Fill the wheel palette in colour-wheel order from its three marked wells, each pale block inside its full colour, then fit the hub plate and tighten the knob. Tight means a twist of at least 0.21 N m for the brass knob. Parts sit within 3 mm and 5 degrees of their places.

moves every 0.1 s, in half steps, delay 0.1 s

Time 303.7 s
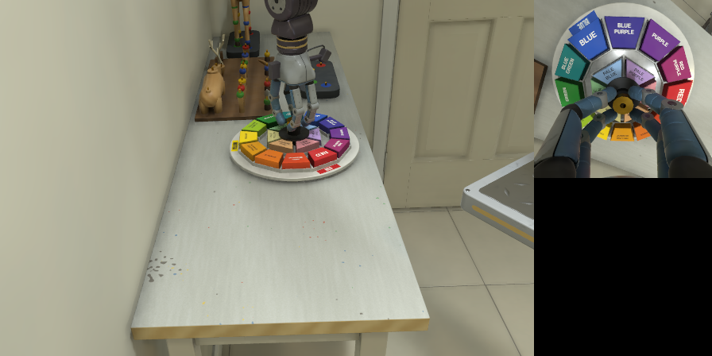C532 R508621497500600500554500416013t518485647i518514647m482516646r482484647e549483456

R500500500500504500500t500505500i500494500m500496500r500505500
R500500500500522500500t500505500i500497499m500496500r500505500
R500500500500544500500t500501500i500499499m500496500r500505500
R500500500500572500500m500496500r500500499
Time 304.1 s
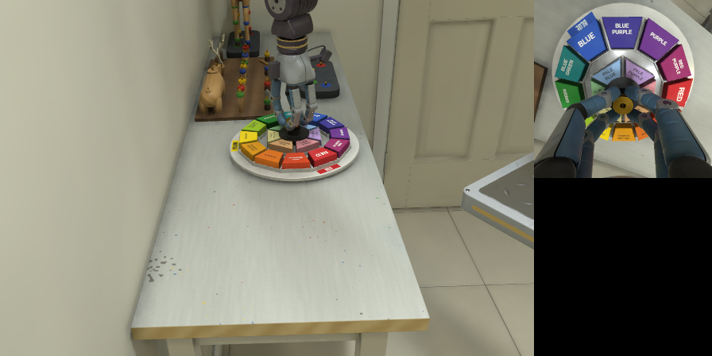C532 R508621497500600500545500411005t518490647i518510647m482512647r482489647e549483456

R500500498500594500500t500504498i500495498m500497498r500503498
R500500498500606500500t500509496i500490496m500492496r500508496
R500500500500608500500t500512495i500486494m500488494r500513494
R500498502500608500500i500487495m500488495r500513495
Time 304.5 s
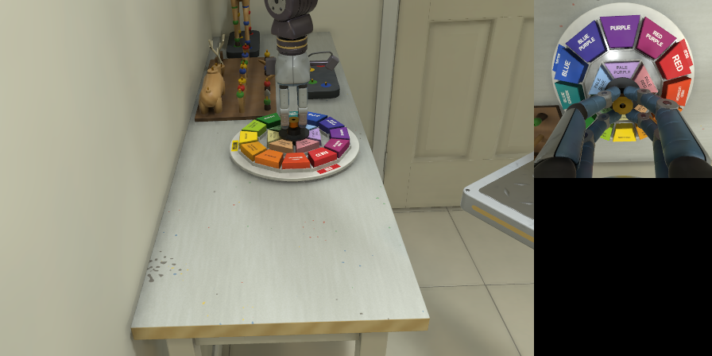C532 R508621497500600500480500402000t519492646i518507646m482510645r482492646e549483456

R500498500500608500500i500489495
R500498500500608500500
R500498500500608500500
R500498500500610502500i500489495r500510495
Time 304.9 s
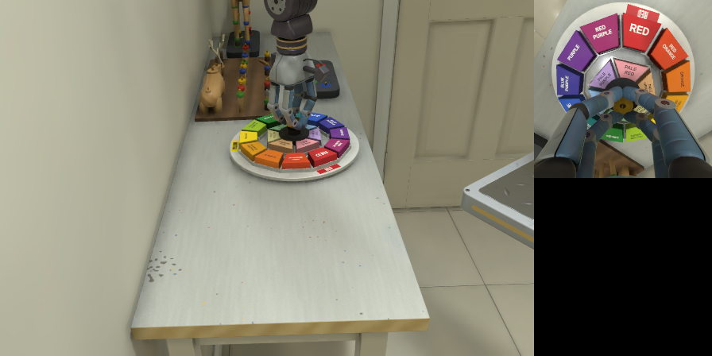C532 R508621497500600500417500444000t519494646i518506646m482507645r482494645e549484456

R500498500500610502500
R500498502500608500500
R500498502500608500500
R500498502500608500500
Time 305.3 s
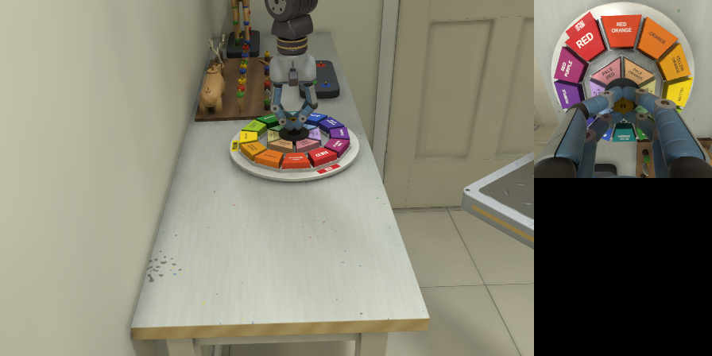C532 R508621497500600500402500518000t519494645i518506645m482507645r482494645e549484456

R500498502500608500500
R502498502500608500500
R502500502500608500500
R502500502500608500500
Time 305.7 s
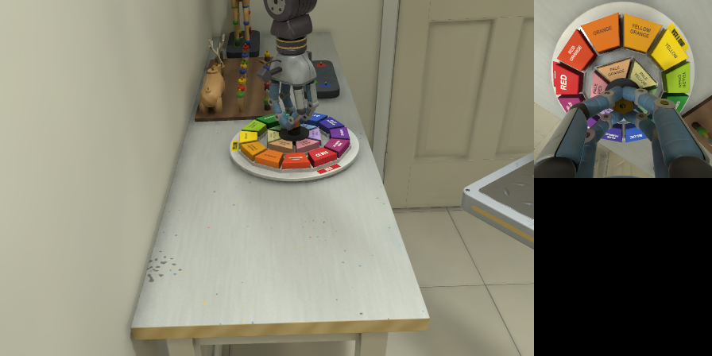C532 R508621497500600500443500582000t519494645i518505645m482507645r482494645e549484456

R502498502500610500500
R502498500500610500500
R502498500500608500500
R502500500500608500500
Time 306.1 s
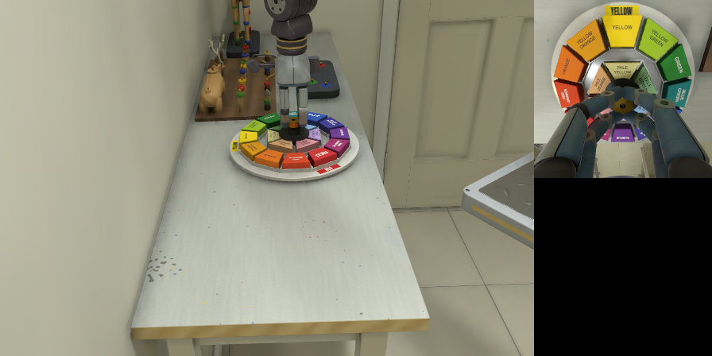C532 R508621497500600500517500599000t519494645i518505645m482507645r482494645e549484456

R502500500500608500500
R502498500500608500500
R502498500500608500500
R502498500500608500500
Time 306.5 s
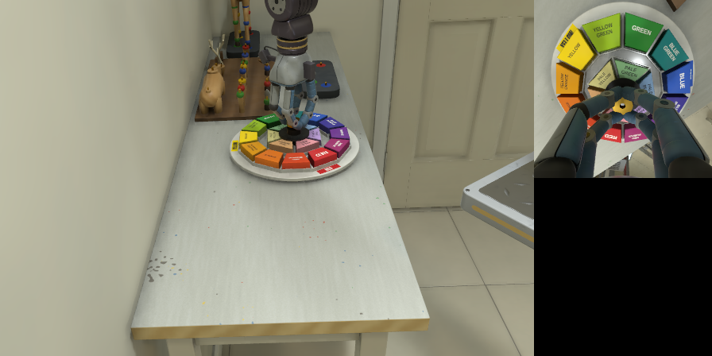C532 R508621497500600500581500559000t519494645i518505645m482507645r482494645e549484456

R502498498500608500500
R500498498500608500500
R500498498500606500500
R500498498500588500500
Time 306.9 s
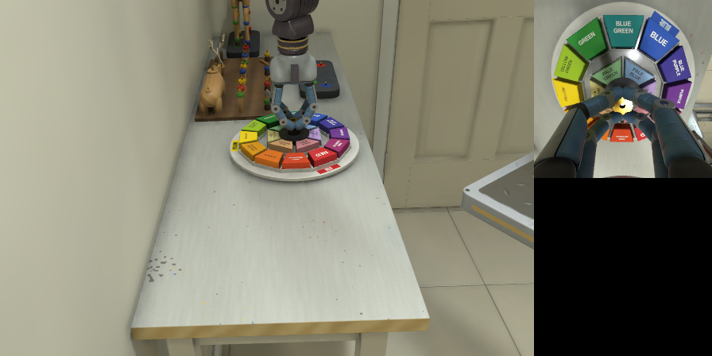C532 R508621497499600500599501485000t519494645i518505645m482507645r482494645e549484456

R500498500500564498500
R500498500500534498500
R500498500500512500500
Rt499504498i500494497m500495498r500507497
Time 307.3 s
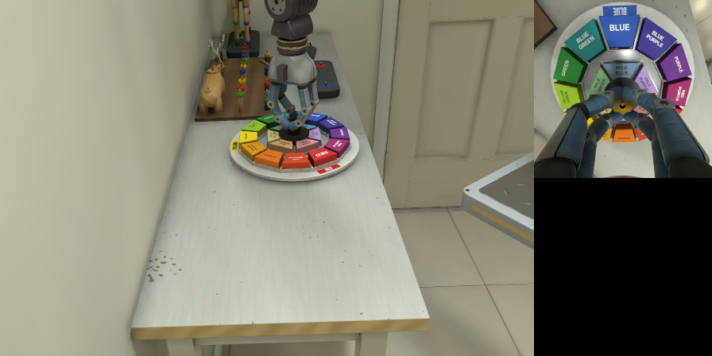C532 R508621497500600500586500449000t519495645i518505645m482507645r482494645e549484456

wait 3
R502496500
hold
hold
Ri500493497
Rt499500499i500498498m500499499r500503498
Rt499492501i500508501m500507501r500494500
Rt500487501i500514501m500512502r500488501
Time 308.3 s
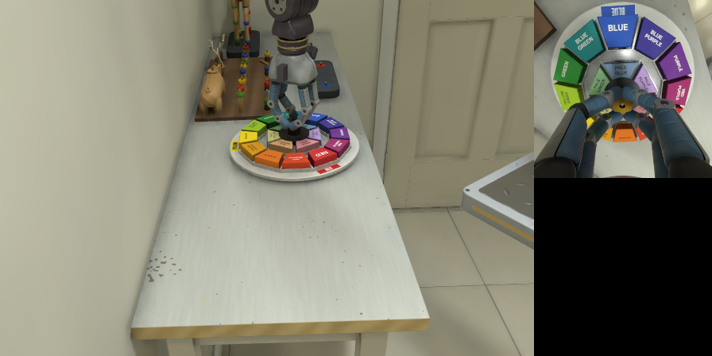C532 R509621497500600500586500449000t519492645i518506645m482508645r482492645e549483456

Rt500487501i500515502m500513502r500487501
Rt500491501i500511501r500489501
Rt500497500i500504500m500504500r500495500
Rt500501500m500501500r500499500
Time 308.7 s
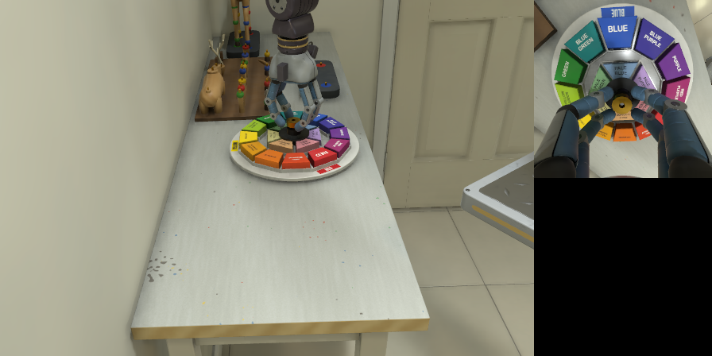C532 R509620497500600500586500449025t519480647i518520646m482520647r482479646e550483456

Rt500501500r500501500
hold
R500500500500496500500
R500500500500478500500
R500500500500456500500
R500500500500428500500
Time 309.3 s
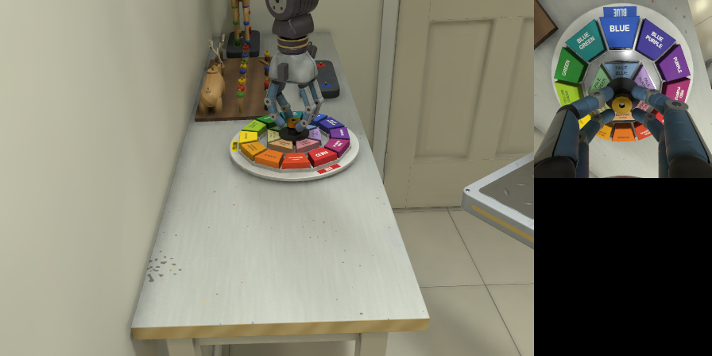C532 R509620497500600500591500458024t519480647i518520646m482521647r482480647e549483456

R500500500500406500500
R500500500500394500500
R500500500500392500500
R500500500500392500500
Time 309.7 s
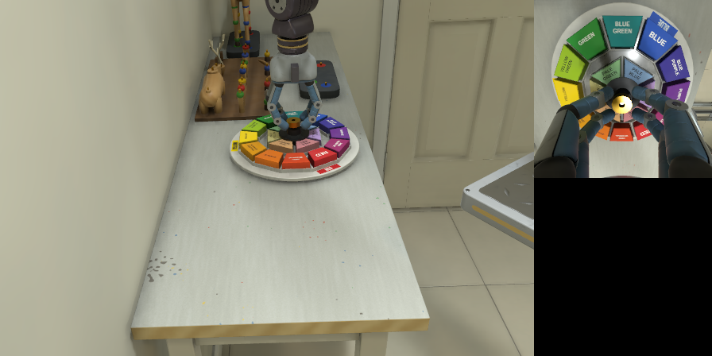C532 R509620497500600500597500523024t519480647i518520646m482521647r482480647e549483456

R500500500500392500500
R500500500500392500500
R500500502500392500500
R500500502500392500500
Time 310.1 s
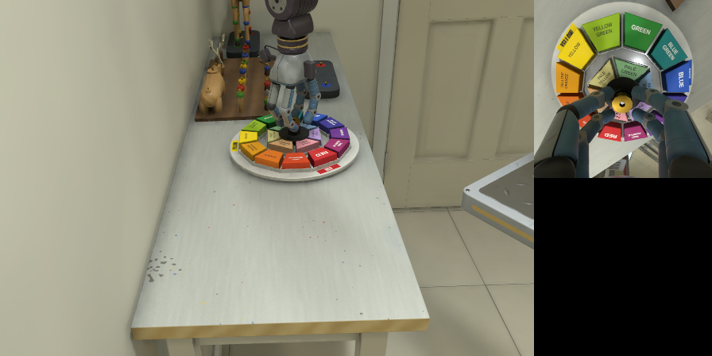C532 R509620497500600500553500585024t519480647i518520646m482521647r482480647e549483456

R500500500500392500500
R500500500500392500500
R500500500500392500500
R500502500500392500500
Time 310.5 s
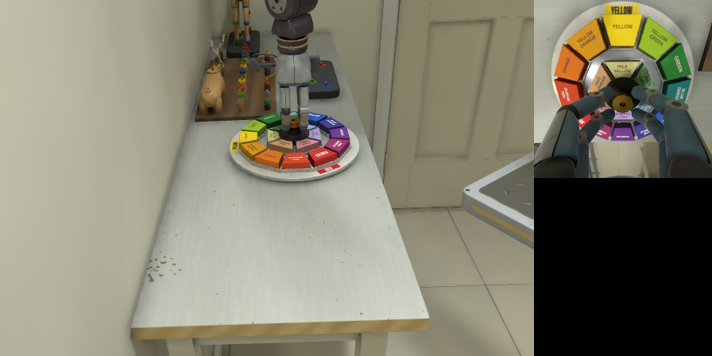C532 R508620497500600500478500598024t519480647i518520646m482521647r482480647e549483456

R498502498500392500500
R498500500500392500500
R500500500500392500500
R500500500500392500500
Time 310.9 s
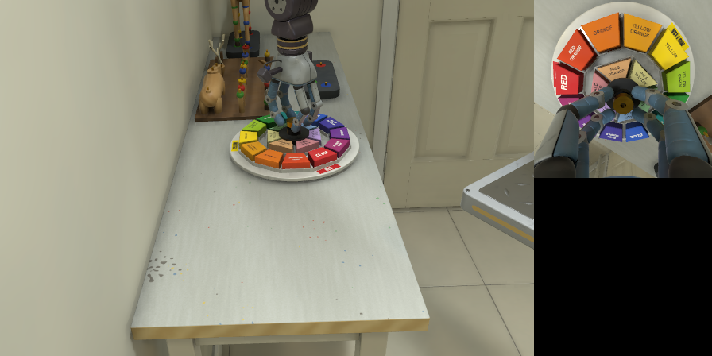C532 R508621497500600500416500554024t519480647i518520646m482521647r482480647e549483456

R500500500500392500500
R500498500500392500500
R500500500500392500500
R498500498500392500500
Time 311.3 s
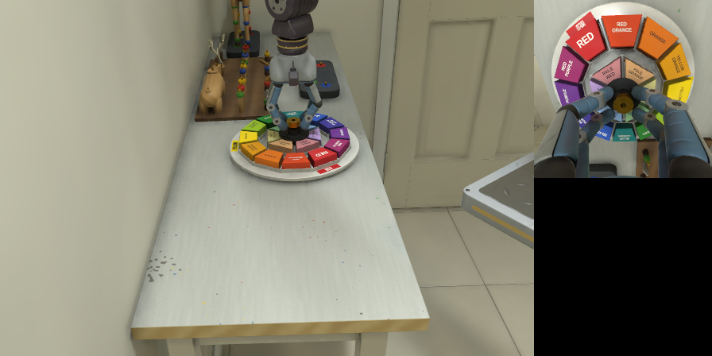C532 R508621497500600500402500480024t519480647i518520646m482521647r482480647e549483456

R498500500500392500500
R500500500500392500500
R500500500500392500500
R500500498500392500500
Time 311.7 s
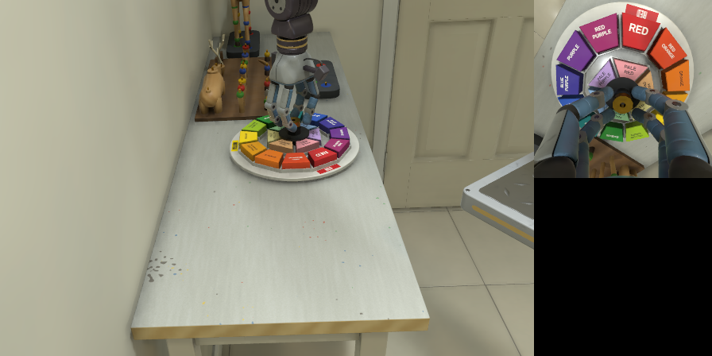C532 R508621497500600500444500417024t519480647i518520646m482521647r482480647e549483456

R500500498502392500500
R500500500502390500500
R500500500500394500500
R500500500500414500500
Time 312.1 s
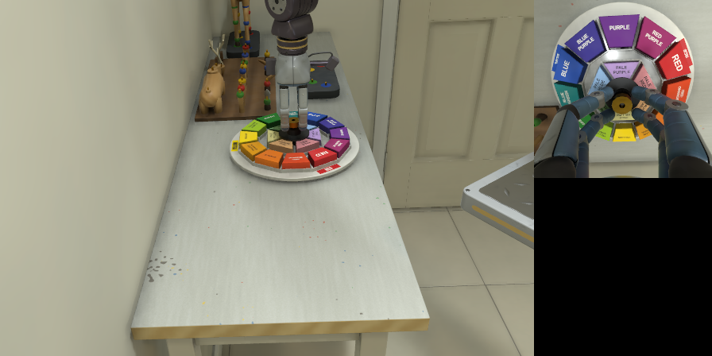C532 R508621497500600500519500402024t519480647i518520646m482521647r482480647e549483456

R502500500500438500500
R500500500500466500500
R500500500
R500500500500498500500
